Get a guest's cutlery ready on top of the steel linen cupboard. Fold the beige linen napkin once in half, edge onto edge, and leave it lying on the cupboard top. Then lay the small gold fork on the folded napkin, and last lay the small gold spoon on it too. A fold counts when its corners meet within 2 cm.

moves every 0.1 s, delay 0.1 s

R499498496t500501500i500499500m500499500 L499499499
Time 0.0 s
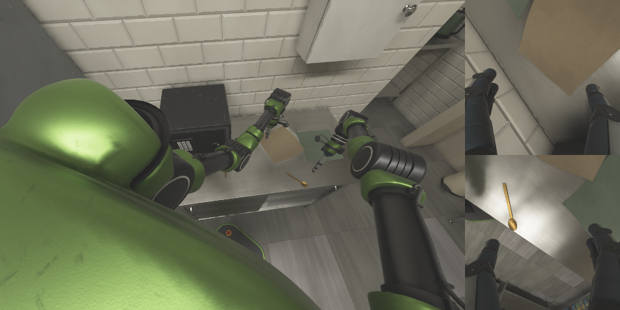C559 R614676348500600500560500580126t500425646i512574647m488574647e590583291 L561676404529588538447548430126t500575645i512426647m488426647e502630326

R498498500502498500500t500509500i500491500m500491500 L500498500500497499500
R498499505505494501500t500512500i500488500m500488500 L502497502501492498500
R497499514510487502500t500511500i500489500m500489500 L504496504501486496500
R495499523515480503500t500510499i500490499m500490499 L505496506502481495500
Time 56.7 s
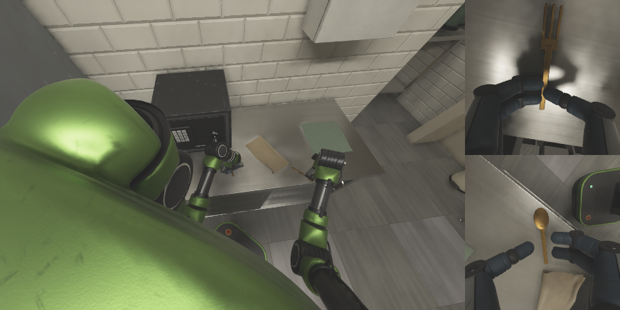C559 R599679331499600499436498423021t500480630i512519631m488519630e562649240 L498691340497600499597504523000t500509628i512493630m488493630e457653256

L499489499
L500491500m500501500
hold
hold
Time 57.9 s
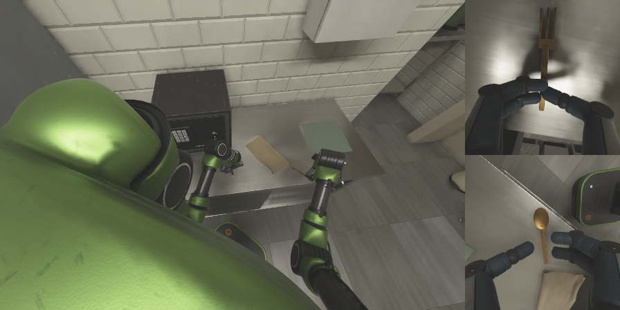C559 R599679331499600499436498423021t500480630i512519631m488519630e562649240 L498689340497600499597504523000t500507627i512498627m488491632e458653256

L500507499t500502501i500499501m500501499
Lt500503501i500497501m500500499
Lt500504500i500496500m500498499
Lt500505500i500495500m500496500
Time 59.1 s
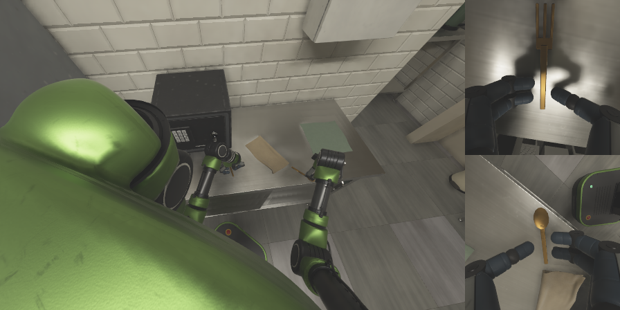C559 R599679331499600499436498423021t500480630i512519631m488519630e562649240 L498691340497600499597504523021t500520629i512482630m488481631e457653256

L496495512
L496500513500499501500
L497505511
L497507507500499501500
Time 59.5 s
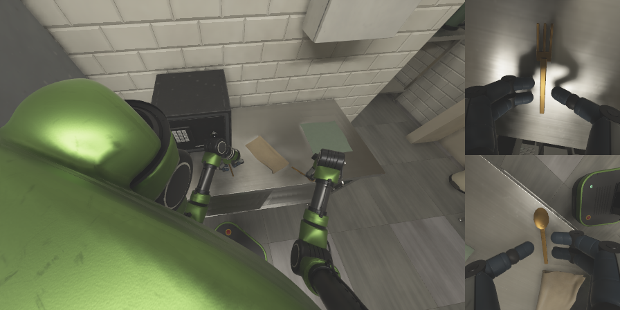C559 R599679331499600499436498423021t500480630i512519631m488519630e562649240 L497691344495600499597505525022t500520630i512481630m488481631e459654260

hold
L499503501
hold
hold
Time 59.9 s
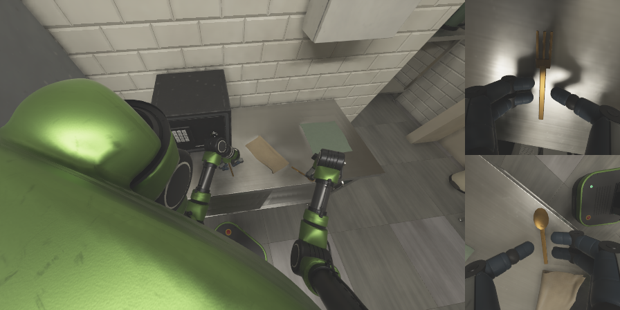C559 R599679331499600499436498423021t500480630i512519631m488519630e562649240 L497692345495600499597505525021t500519629i512481630m488481631e459654261

hold
Lt500497501i500504500m500505499
hold
Lt500497501i500505500m500505500
Lt500497501i500505500m500505500
Lt500497501i500505500m500505500
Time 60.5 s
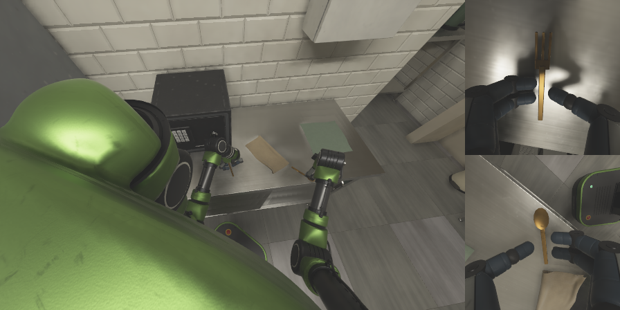C559 R599679331499600499436498423021t500480630i512519631m488519630e562649240 L497692346495600499597505525013t500516628i512485630m488485630e459654261

Lt500497501i500505500m500505500
Lt500497501i500505500m500505500
Lt500497501i500505500m500505500
Lt500497501i500505500m500505500
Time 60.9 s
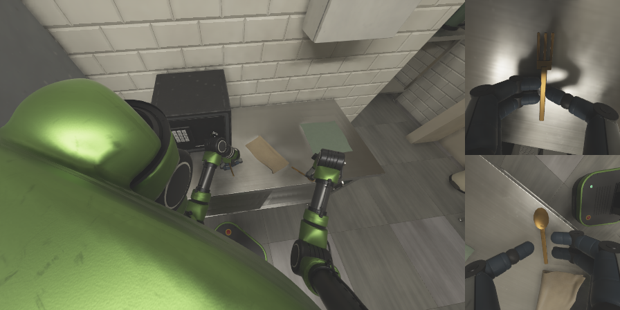C559 R599679331499600499436498423021t500480630i512519631m488519630e562649240 L497692346495600499597505525004t500512628i512490630m488491631e459654261

Lt500501501i500500499m500500499
Lt500499499i500502498m500501498
hold
Lt500498499m500502499
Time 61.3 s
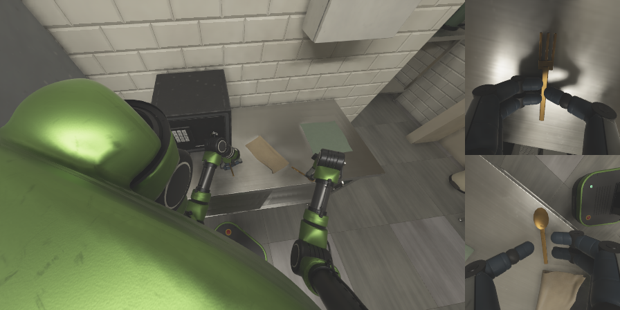C559 R599679331499600499436498423021t500480630i512519631m488519630e562649240 L497692346495600499597505525001t500510628i512492630m488493630e459654261

Lm500502500
Li500502500
hold
L499499499
L500497499
L500493499
L500490499i500502499m500502499
L500487499t500498500
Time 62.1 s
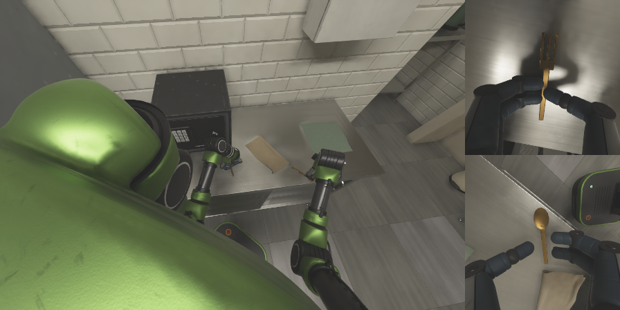C559 R599679331499600499436498423021t500480630i512519631m488519630e562649240 L497690345495600499597505525000t500510628i512493630m488493630e459654261

L499486498
L500484499t500498499
L500482499i500502499m500502499
L500484499
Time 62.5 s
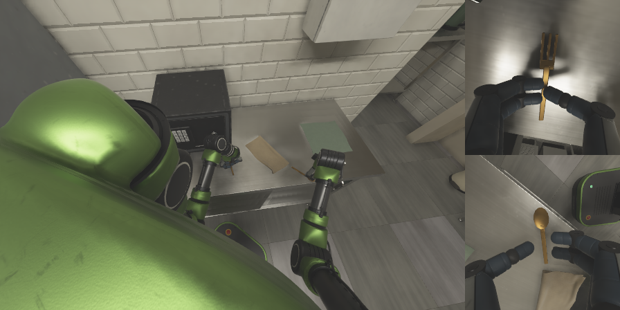C559 R599679331499600499436498423021t500480630i512519631m488519630e562649240 L497686345495600499597505525000t500510629i512493630m488493630e460654262

hold
hold
Lt500497498
hold
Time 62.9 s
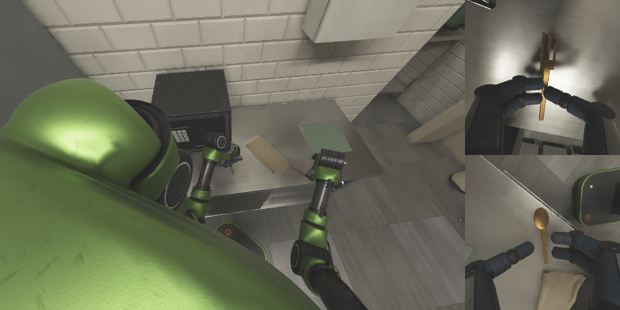C559 R599679331499600499436498423021t500480630i512519631m488519630e562649240 L497683345495600499597505525000t500510628i512493630m488493630e460654263

hold
L508496499
L518493499500499500500
L533488500500498500500
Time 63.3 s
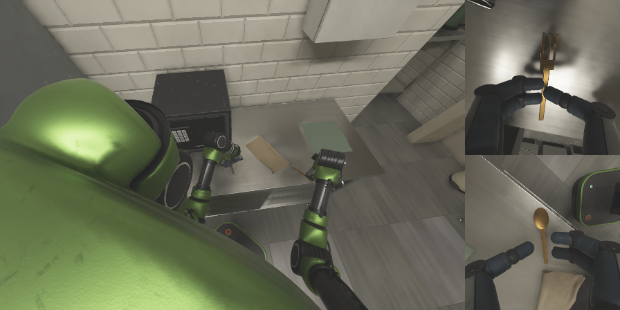C559 R599679331499600499436498423021t500480630i512519631m488519630e562649240 L498683345495600499597505525000t500510628i512493630m488493630e460655263

L543485501500495499500
L550485505500492499500
L553487509501489498500
L554492514501487498500
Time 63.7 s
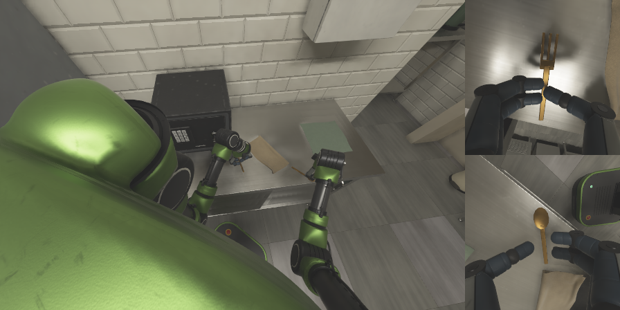C559 R599679331499600499436498423021t500480630i512519631m488519630e562649240 L511679346495600498595505531000t500510628i512493630m488493630e461655269

L553495518501487498500
L551498522501486498500
L550500525501486498500
L550505525501486498500
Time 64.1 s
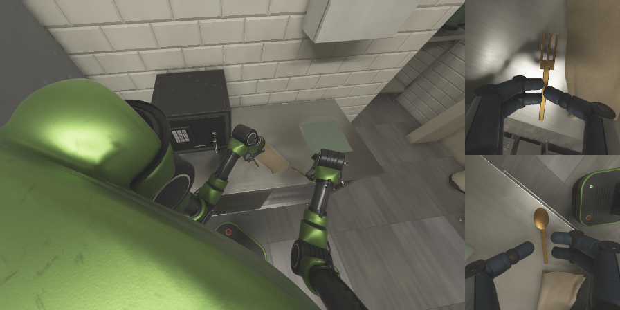C559 R599679331499600499436498423021t500480630i512519631m488519630e562649240 L530678354497600498588504547000t500510628i512493630m488493630e469655282

L547510524501487498500
L539518520501490499500
L529524515501493499500
L517524509501496499500i500501500
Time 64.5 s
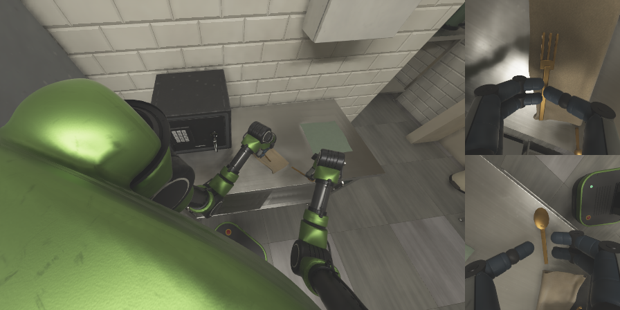C559 R599679331499600499436498423021t500480630i512519631m488519630e562649240 L542681360498600498582503557000t500510628i512493630m488493630e475654289

L508522504
L503518501
L500516499
L500510499
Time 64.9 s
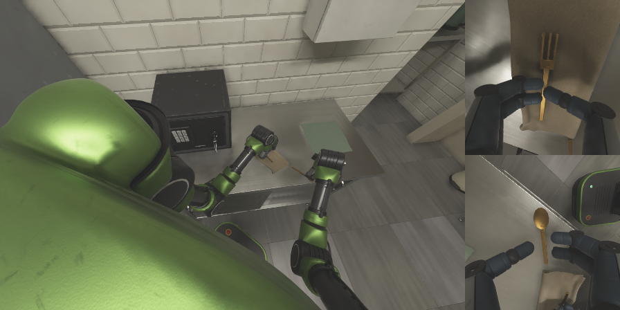C559 R599679331499600499436498423021t500480630i512519631m488519630e562649240 L546689362499600499581502559000t500509628i512493630m488493630e476653290

hold
hold
hold
hold
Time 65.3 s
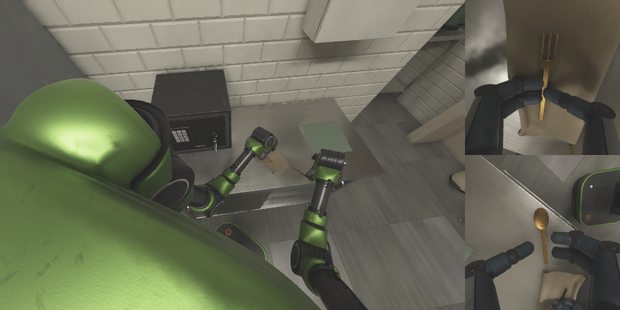C559 R599679331499600499436498423021t500480630i512519631m488519630e562649240 L546691362499600499581502559000t500509628i512493630m488493630e476653289

hold
hold
L499499499
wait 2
L499500499t500498499i500501500m500501500
Lt500501500i500501500m500501500
Lt500502500i500498500m500498500
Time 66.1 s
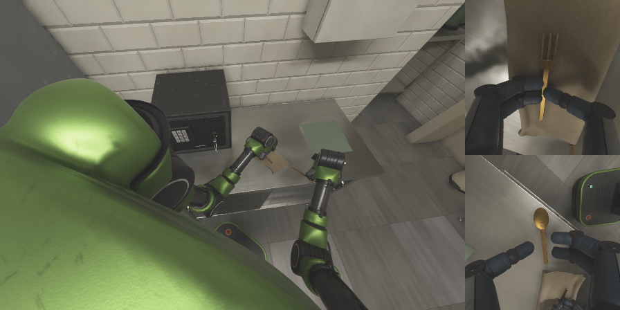C559 R599679331499600499436498423021t500480630i512519631m488519630e562649240 L545691362499600499581502559000t500509628i512493631m488493631e476654289

Lt500503500i500497500m500497500
Lt500507501i500491500m500491500
Li500491500m500491500
Lt500505501
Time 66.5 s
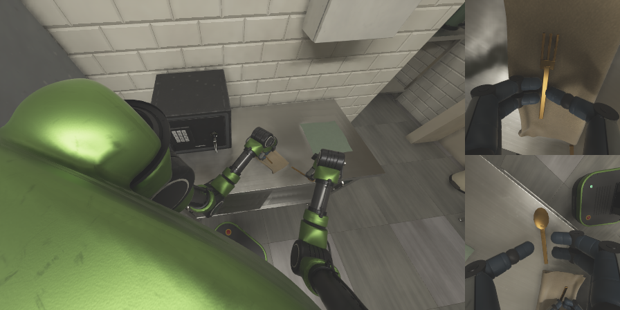C559 R599679331499600499436498423021t500480630i512519631m488519630e562649240 L545691362499600499581502559008t500514629i512488631m488488631e476654289

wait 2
Lt500501500
L500497499
L500493499
L500487499500500501500
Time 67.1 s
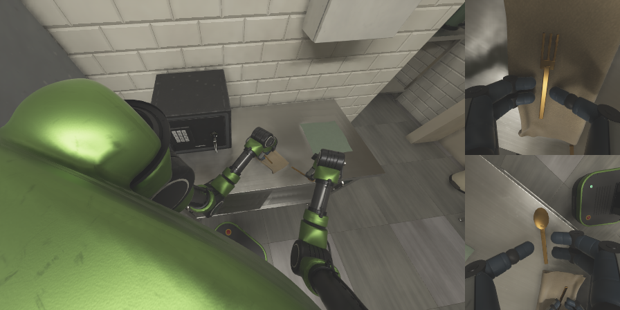C559 R599679331499600499436498423021t500480630i512519631m488519630e562649240 L545691362499600499581502559017t500518629i512483631m488483631e476654289

L499480499
R498503500 L499475499
R496510503499499501500 L499471499501500500500
R494519504 L493468495
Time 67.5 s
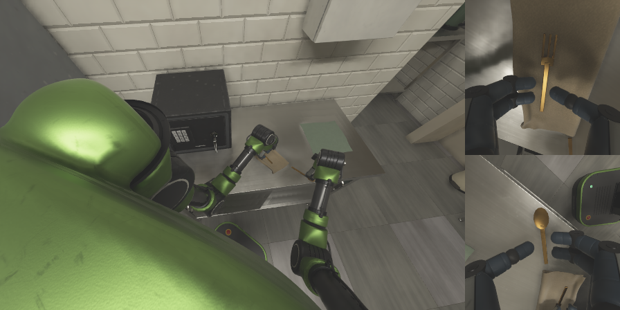C559 R599679331499600499436498423021t500480630i512519631m488519630e562649240 L545685362498600499581502559018t500518629i512483631m488483631e477653291

R493526505498499502500 L483462488
R493527504 L468465478
R494523503 L455474469500500499500
R496517501 L446485462
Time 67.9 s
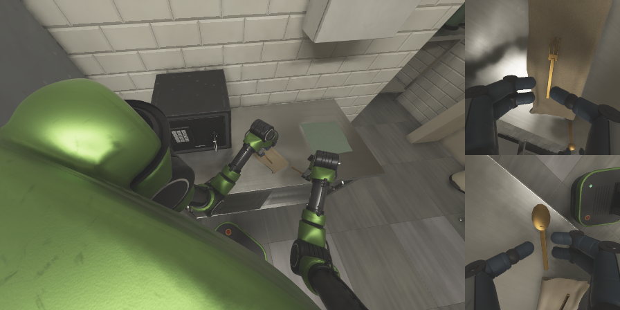C559 R597686332497600497437496422021t500480630i512519631m488519630e561649240 L541675359498600500581501559018t500518629i512483631m488483631e475653289

R498514500 L441493458
R499511499 L442497457
L444500457
L452500461500500500500
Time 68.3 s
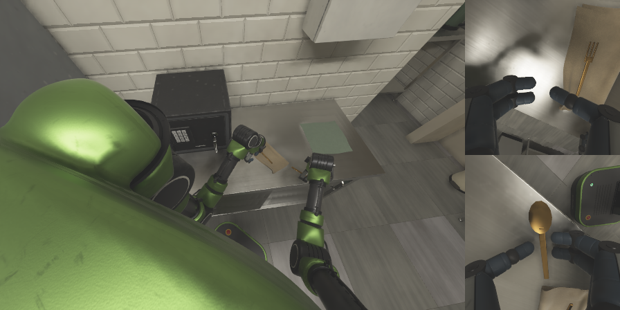C559 R596692333497600497437496422021t500481629i512519631m488519630e561649240 L521671346500600500581500559018t500518629i512483631m488483631e461655271

L462500467
Rt500499501 L475499476
hold
Rt500498501 L494500494
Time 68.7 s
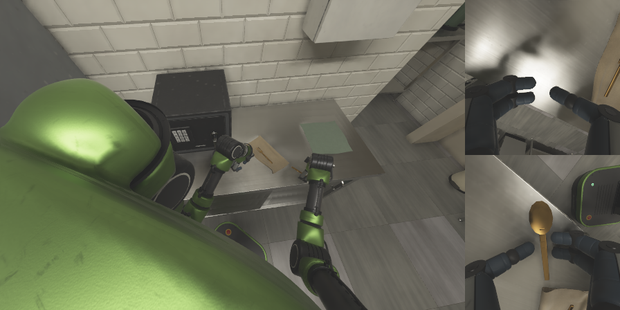C559 R597692334497600497437496422021t500481629i512519631m488519630e562649240 L510671336500600500581500559018t500518629i512483631m488483631e454654260

hold
L499500499
hold
Rt500502501i500496500m500496500
Rt500503501i500495500m500495500
